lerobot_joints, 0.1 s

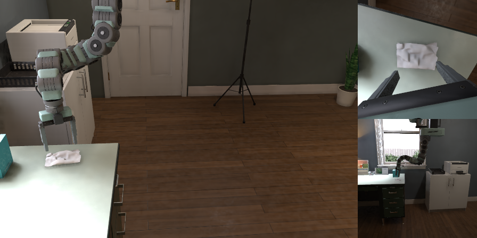R joints 11 6 30 28 69 -37 -18, 545 -163 831, 13 4 -99, -48 88 -3, 99. Torso joints 302. Base. Camera 1656 231 1565, -87 6 -49, 5 100 2
{"j1.pos": 10.7, "j2.pos": 5.8, "j3.pos": 30.2, "j4.pos": 28.0, "j5.pos": 69.3, "j6.pos": -36.5, "j7.pos": -17.8, "grip.pos": 90, "t1.pos": 301.7, "forward.pos": 0.0, "left.pos": 0.0, "turn_left.pos": 0.0}

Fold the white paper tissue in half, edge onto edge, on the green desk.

{"j1.pos": 10.7, "j2.pos": 5.8, "j3.pos": 30.2, "j4.pos": 28.1, "j5.pos": 69.3, "j6.pos": -36.5, "j7.pos": -17.9, "grip.pos": 90, "t1.pos": 301.6, "forward.pos": -0.1, "left.pos": 0.1, "turn_left.pos": 0.0}
